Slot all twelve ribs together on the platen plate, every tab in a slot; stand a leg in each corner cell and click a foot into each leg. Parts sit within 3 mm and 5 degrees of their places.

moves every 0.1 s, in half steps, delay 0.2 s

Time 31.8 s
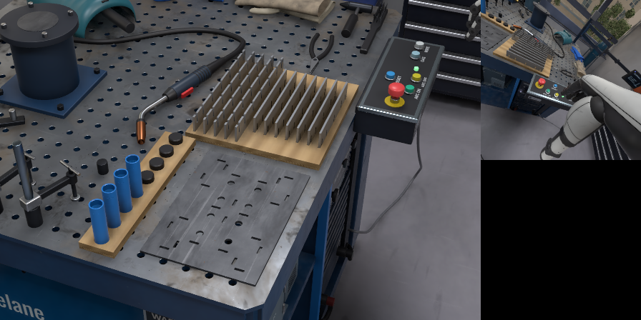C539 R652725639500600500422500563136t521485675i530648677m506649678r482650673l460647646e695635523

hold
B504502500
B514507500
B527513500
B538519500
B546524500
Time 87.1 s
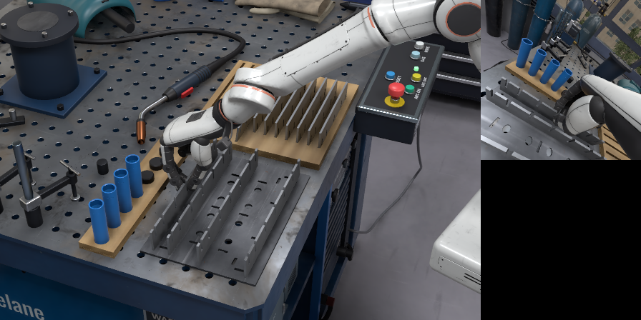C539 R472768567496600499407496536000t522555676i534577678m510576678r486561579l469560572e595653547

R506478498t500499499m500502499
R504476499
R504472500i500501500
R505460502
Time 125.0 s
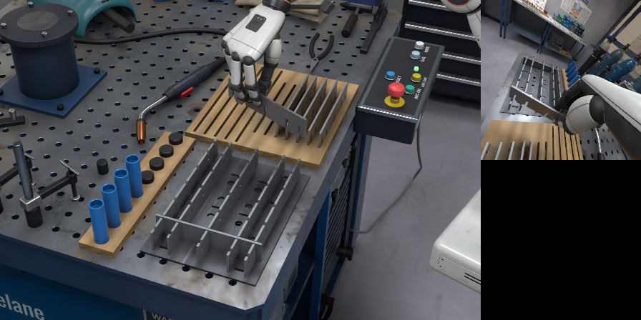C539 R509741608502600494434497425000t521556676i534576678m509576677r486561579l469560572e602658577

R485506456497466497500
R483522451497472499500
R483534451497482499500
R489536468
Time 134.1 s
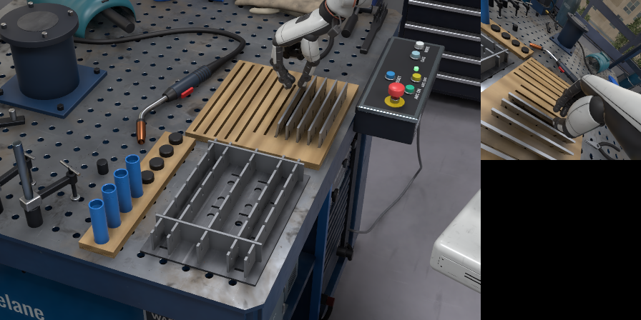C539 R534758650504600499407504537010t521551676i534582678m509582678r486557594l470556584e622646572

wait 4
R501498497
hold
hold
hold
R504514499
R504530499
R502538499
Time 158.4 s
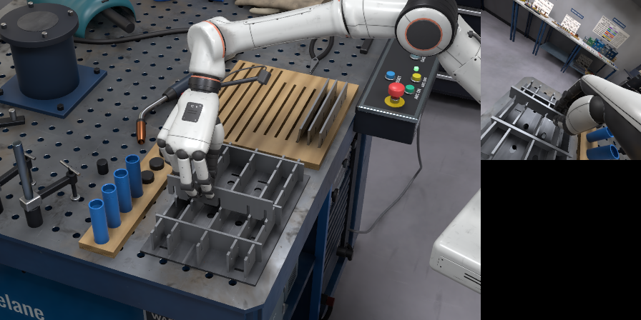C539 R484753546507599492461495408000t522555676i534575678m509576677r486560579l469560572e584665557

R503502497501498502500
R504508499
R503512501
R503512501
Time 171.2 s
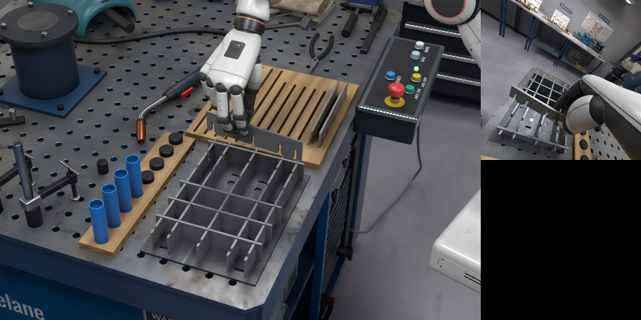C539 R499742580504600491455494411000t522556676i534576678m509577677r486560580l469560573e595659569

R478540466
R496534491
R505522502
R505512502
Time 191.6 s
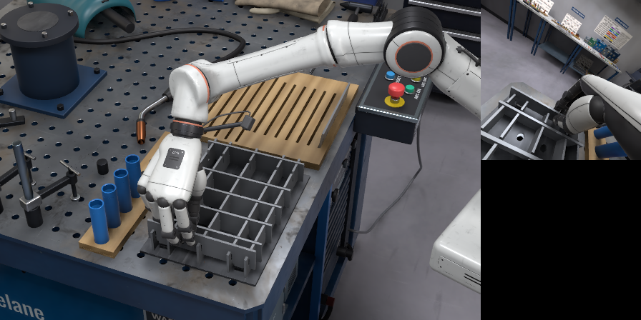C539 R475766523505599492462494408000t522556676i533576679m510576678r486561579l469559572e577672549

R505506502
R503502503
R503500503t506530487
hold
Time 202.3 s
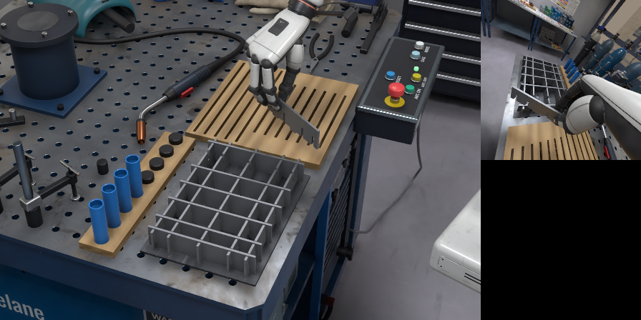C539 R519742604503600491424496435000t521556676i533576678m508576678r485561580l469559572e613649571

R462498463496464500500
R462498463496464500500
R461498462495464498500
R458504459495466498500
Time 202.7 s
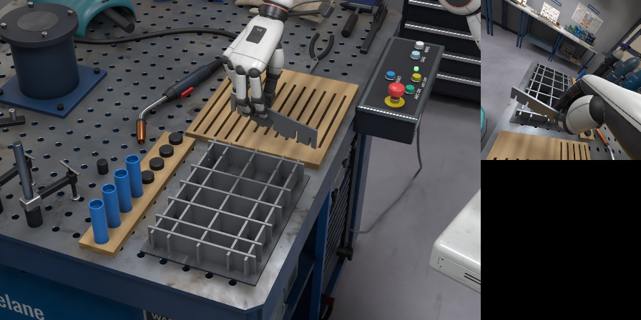C539 R510742596507599490445495417000t521556676i533576678m508576678r485561580l469559572e601657574

R453520456496474500500
R455534456497484499500
R473538470497492499500
R494534490
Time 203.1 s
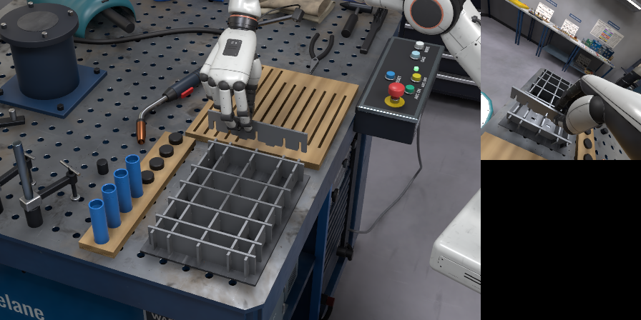C539 R500747587510599489463494407000t521556676i533576678m508576678r485561580l469559572e589668575

R503524501
R503512503
R504504500
R504502500
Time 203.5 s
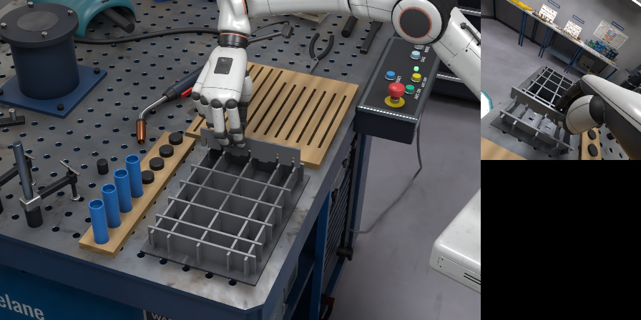C539 R499753585510599489464493407000t521556676i533576678m508576678r485561580l469559572e587671575

hold
hold
hold
hold
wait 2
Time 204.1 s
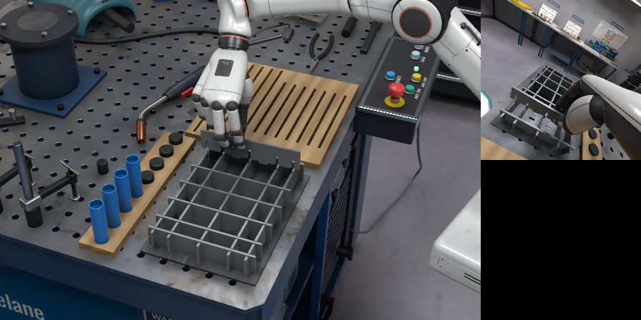C539 R499754585510599489464493407000t521556676i533576678m508576678r485561580l469559572e587671575

R504494500
hold
hold
R503496501
hold
Rt502530488i496483493m500486494
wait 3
R504496499502500499500
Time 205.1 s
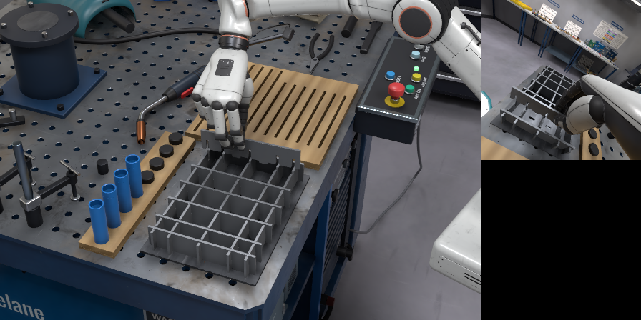C539 R499754586510599489464493407000t521556677i533576678m509576678r485561580l469559572e587671575

R504496499503500501500
hold
R502494499501500502500
R502500499
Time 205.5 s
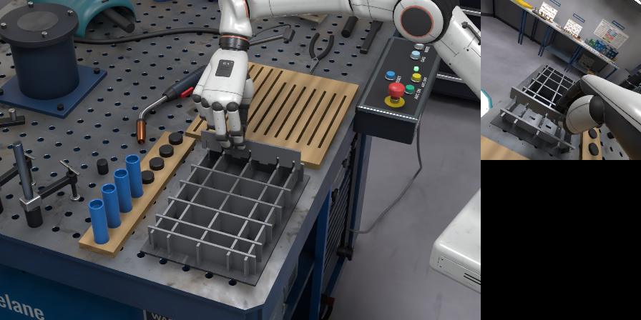C539 R499754585509599490464494407000t521556677i533576678m509576678r485561580l469559572e588670575

R504506499
R504510499
R502512499
R503516501
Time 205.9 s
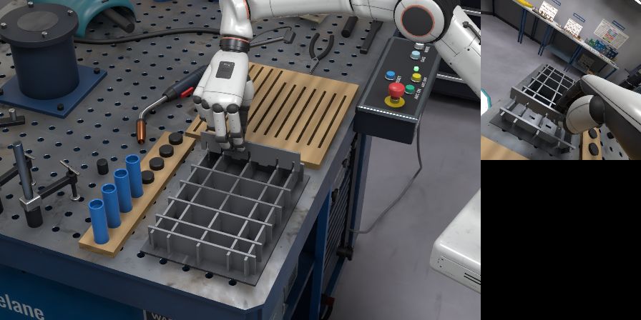C539 R499756585509599490464494407000t521556677i533576678m509576678r485561580l469559572e587670574

R504518500
R504518500
R503518501
R503520501
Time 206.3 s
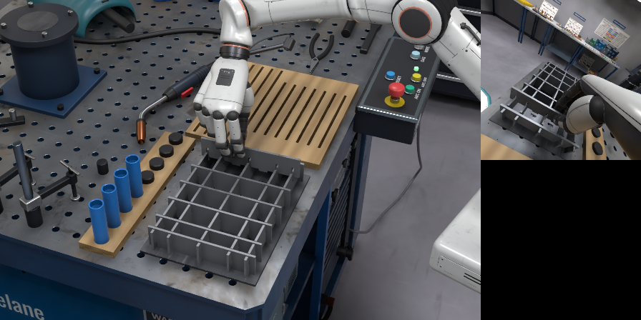C539 R499761585509599490464494407000t521556677i533576678m509576678r485561580l469559572e587671575

R504520500
R504518500
R505516502
R505512502
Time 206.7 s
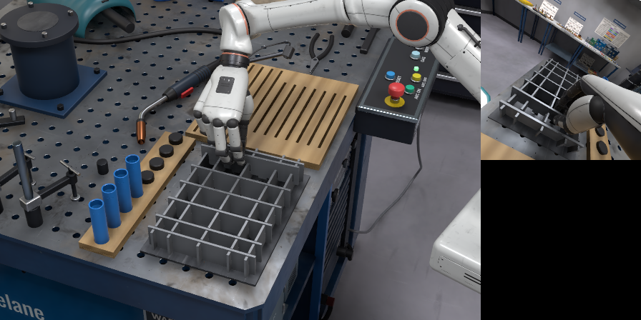C539 R499766585509599490464494407000t521556676i533576678m509576678r485561580l469559572e586673576

R503508503
R503504501
hold
R505498502
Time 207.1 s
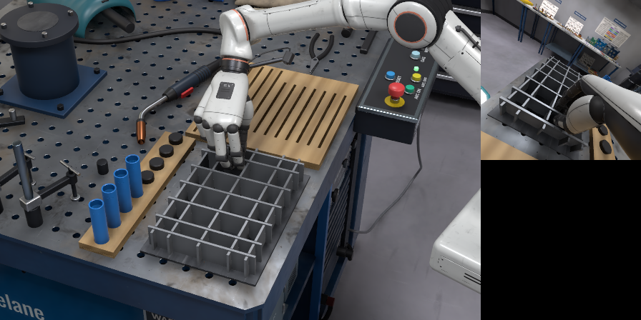C539 R499768585509599490464494407000t521556676i533576678m509576678r485561580l469559572e585674576

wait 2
R504500500t501515495i499492497m500493497
R504498499500500500500t499500500i500499500m500499500
R504490499t500499500i500501500m500501500
R504480500t500499500i499502500m500502500
R503476501t500499499i500502499m500502499
R503476501t500498500i500503500m500502500
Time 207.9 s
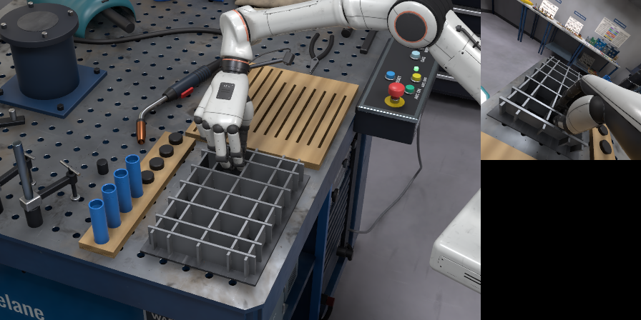C539 R499767585509599490464494407003t520554677i533578678m509578679r485561580l469559572e586673576

R502466499t500498500m500502500
R502448499500502500500t500497500i500503500m500504500r500499501l500499501
R502428499502512499500t501493500i500507500m500508500r500499502l501498505
R497418499503522501500t501488500i501513500m500513500r500497509l500498504
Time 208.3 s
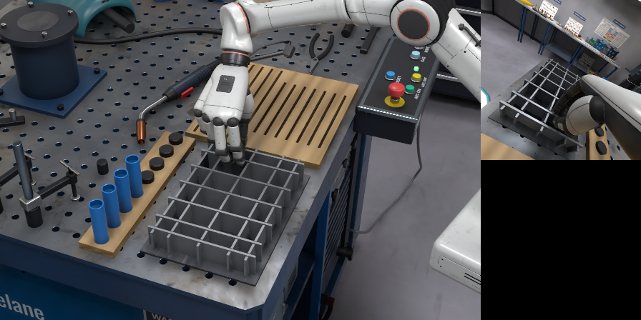C539 R499761585508599490464494407007t520552677i533581678m509580679r485561580l469559572e587670575

R490426495503528501500t501485500i501516500m500515499r500498506l501498508
R482442492504534499500i501511500r500499504l501499505
R470458490504536499500i500505500r500500503l501500504
R460464486505538502500l501500502
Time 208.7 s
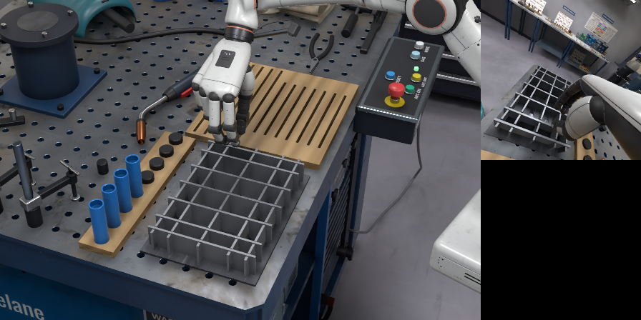C539 R497745584507599491448496415035t521539677i534595678m509595678r486558587l469557579e594661571

R454478482505536502500r500500503l500500502
R451486480505536502500r500500503l500500502
R448494482505536502500r500500503l500500502
R448496482506538504500r500500503
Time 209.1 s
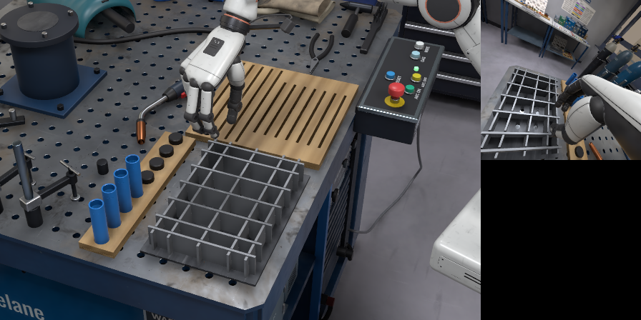C539 R488739581506600492426499432042t521535677i534598678m509598677r486558590l469556582e595658566

R448498482506538504500l501499501
R450498481506536504500l501499501
R449500479506536504500
R447500480506538504500
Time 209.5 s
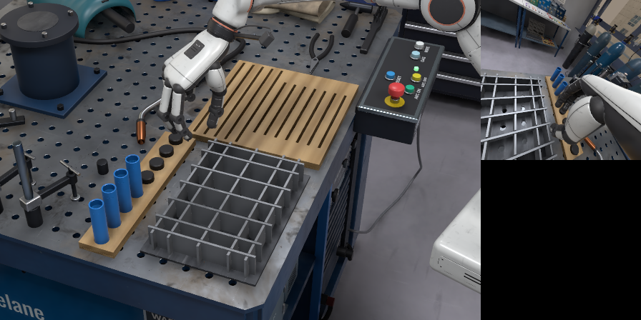C539 R476739577504600494410501456042t521535677i534598678m509598677r486558593l469556584e594657561

R448500482506536504500
R447498480507536502500
R447498480507538502500
R445498481508536503500
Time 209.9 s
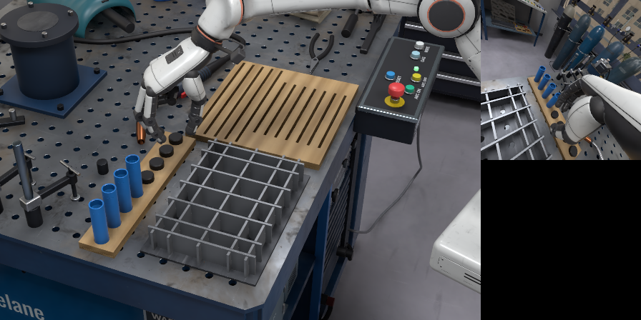C539 R464739573502600496402501482042t521535677i534598678m509598677r486558593l470556585e591658556

R440500479506534504500
R437502477505528502500
R448506482505518502500
R464512486
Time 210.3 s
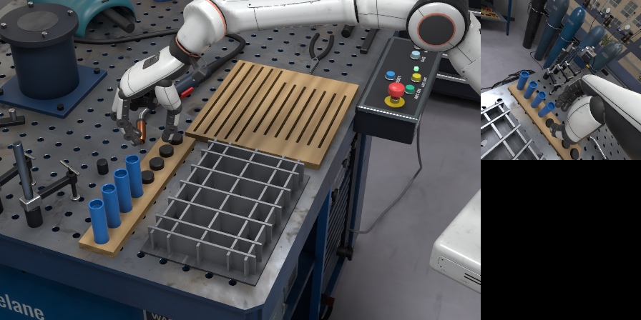C539 R451739569501600498400501509042t521535677i534598678m509598677r486558593l470556585e583665552

R483512494
R495512498
R502508499
R504506499
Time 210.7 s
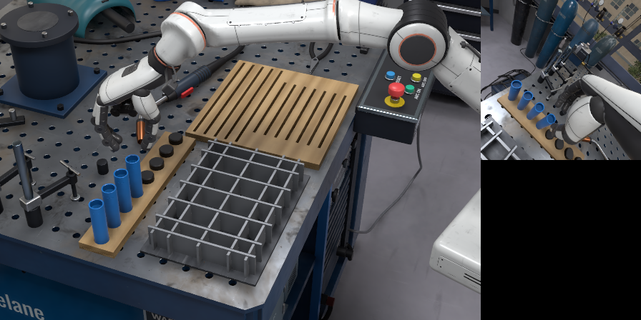C539 R444741567501600500401501515042t521535677i534598678m509598677r486558593l470556585e579670551

hold
hold
hold
R504508500
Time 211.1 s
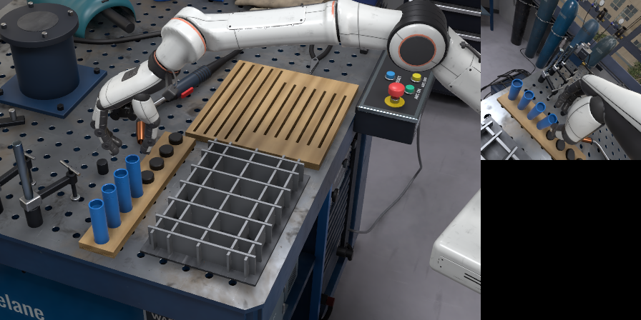C539 R444743567500600500401500514042t521535677i534598678m509598677r486558593l470556585e579669551

R508522499
R508540499
R508546499
R506544500
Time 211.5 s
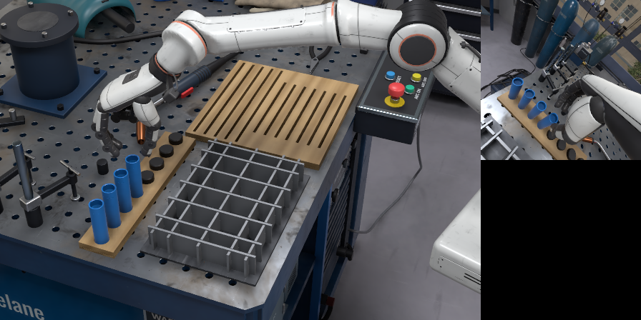C539 R444746566500600500401500514042t521535677i534598678m509598677r486558593l470556585e579669551

R504534500
R503522501
R503512501
R503504501
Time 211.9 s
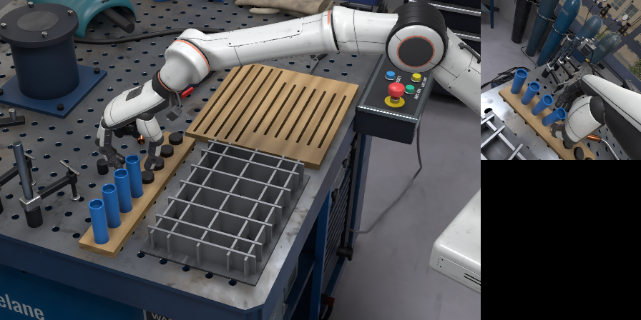C539 R445756566500600500401500514042t521535677i534598678m509598677r486558593l470556585e578670551

hold
hold
Rt500503500i500498500m500498500
Rt500505500i500495500m500496500
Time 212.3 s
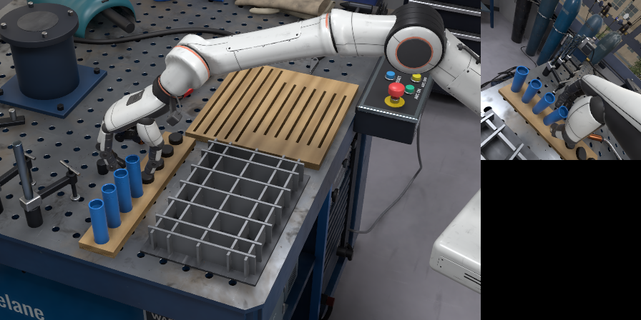C539 R445757566500600500401500514042t521535677i534598678m509598677r486558593l470556585e578671551

hold
Rt500504500i500495500m500496500
Rt500504500i500495500m500496500
Rt500504500i500495500m500496500
Rt500504500i500495500m500496500
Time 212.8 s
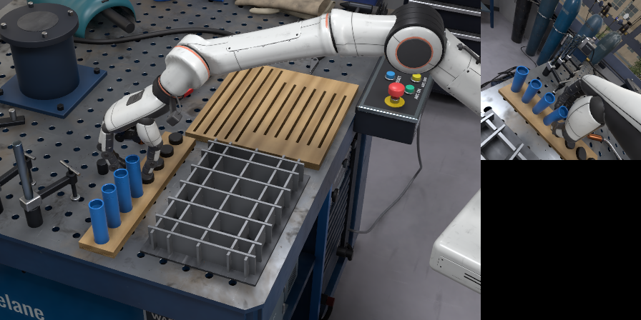C539 R445757566500600500401500514031t521540677i534592678m509594677r486558593l470556585e578671551

Rt500504500i500499500m500496500
Rt500499500m500496501
Rm500496501
Rt500502500i500498500m500501500
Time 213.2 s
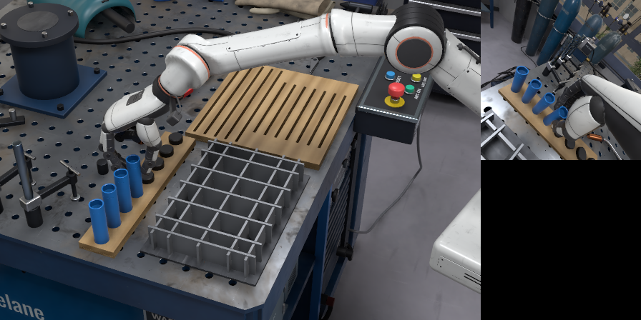C539 R444757566500600500401500514024t521544677i534589678m509589678r486558593l470556585e578671551

Rt501512497i499495498m500498498r500500498l500500498
Rt502519495i499491498m500495497r500500496l501500496
Rm499493497r500500496l501501496
Ri499491498r500500496l501501496
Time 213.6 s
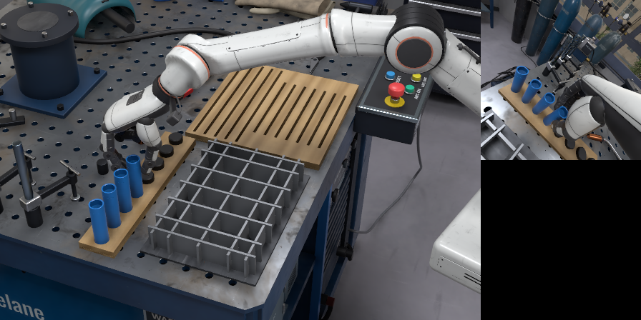C539 R445757566500600500401500514022t521545677i534589678m509588678r486557592l470556584e578671551

Ri498490497r500500496l501501496
Rr500501496
Rt502516496i498489497r500501496l500501497
Rr500501496l500501497
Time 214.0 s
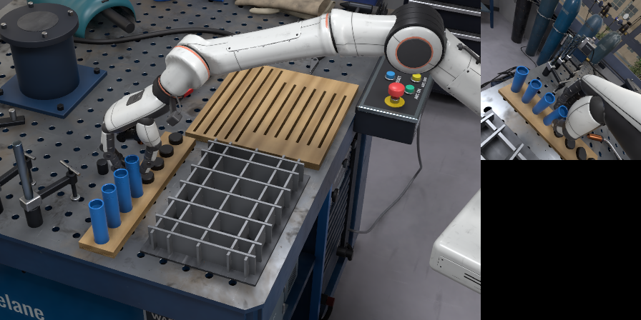C539 R444757566500600500401500514020t521546676i534589678m508586677r486557587l470557578e578671551

Rt502517495r500501496l500501497
R504492499m500494498r500501496l500501497
R504486499t502518494i497488496l500501497
R503476501t503519494m500493497r499502498l500501498
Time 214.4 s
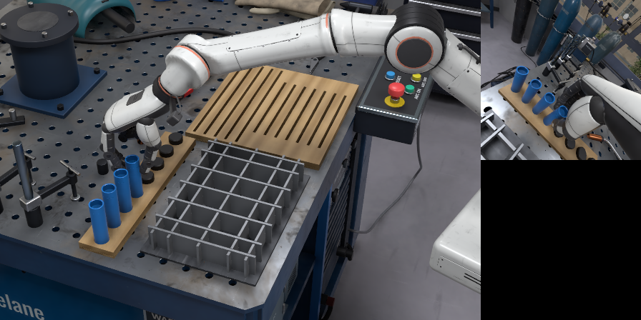C539 R445757566500600500401500514020t521546676i534589679m508586677r486559582l470558575e578671551

R503466501t503521494i497486496m500492497
R504446500r499502499
R513430501
R539426506i498486495
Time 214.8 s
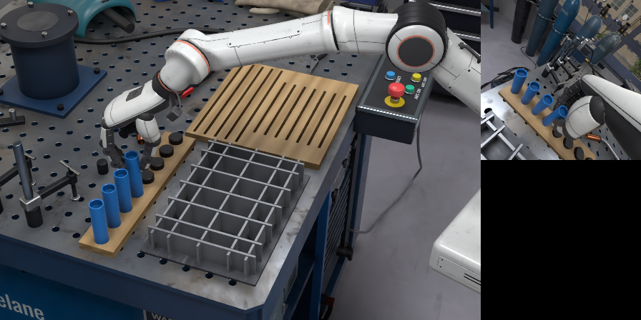C539 R445752566500600500401500514019t521547676i534589679m508586677r486560580l469559572e579669551

R566438510
R589458514
R603482515
R608496518
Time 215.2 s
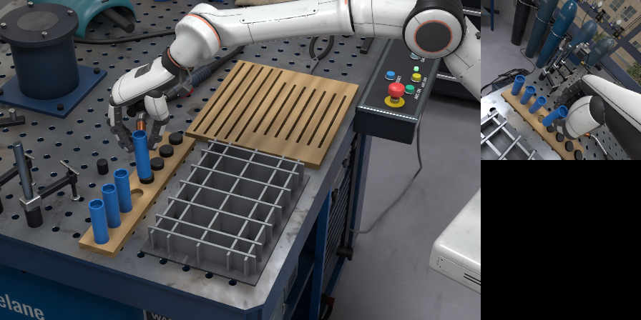C539 R454738568499600500401499514019t521547676i534589678m508586677r485561580l469559572e592656550

R607496516
R609496515
R609496515
R607496516
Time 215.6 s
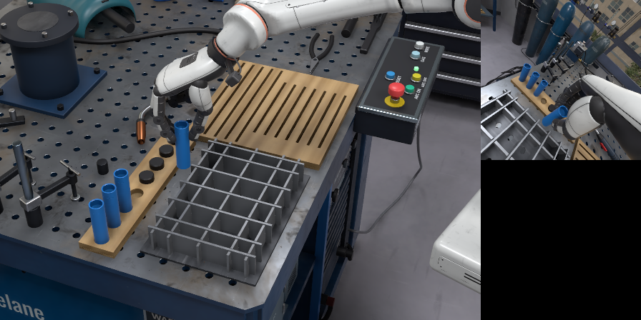C539 R477737571498600500401498514019t521547676i534589678m508586677r485561580l469559572e611644548

R608496518
R605496517
R607496516
R605496517
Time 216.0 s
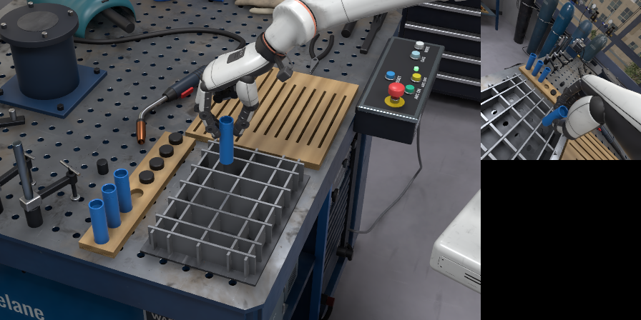C539 R500737575498600500401498514019t521547677i534588678m508586677r485561580l469559572e629637545

R598498515
R578502512
R555506508
R531510507
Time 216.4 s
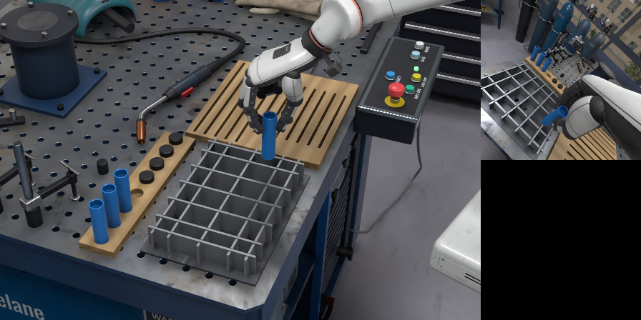C539 R521737578498600500401498514019t521546677i534588678m508586677r485561580l469559572e645635540

R514512503
R505512502
R503508501
hold
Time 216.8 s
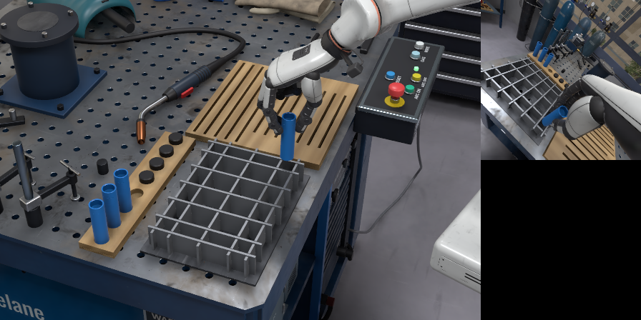C539 R527739579500600500401500514019t521547677i534588678m508586677r485561580l469559572e646635540

R503500501
hold
hold
hold
hold
